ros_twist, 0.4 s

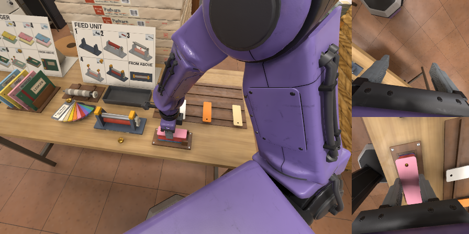R 390 -149 70, 0 0 -100, 82 -58 0, 39. L 371 416 253, 0 0 -100, 0 100 0, 94. Base. Head -27 56. Camera 113 -32 617, 50 -25 -83, -45 -89 0

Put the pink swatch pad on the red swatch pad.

right_twist: {linear: {x: 0.000, y: 0.000, z: -0.022}, angular: {x: 0.00, y: 0.00, z: 0.00}}
right_gripper: {position: 0.035}
left_twist: {linear: {x: 0.000, y: 0.000, z: 0.000}, angular: {x: 0.00, y: 0.00, z: 0.00}}
left_gripper: {position: 0.094}
cmd_vel: {linear: {x: 0.000, y: 0.000}, angular: {z: 0.000}}
head: {pan: 0.00, tilt: 0.00}
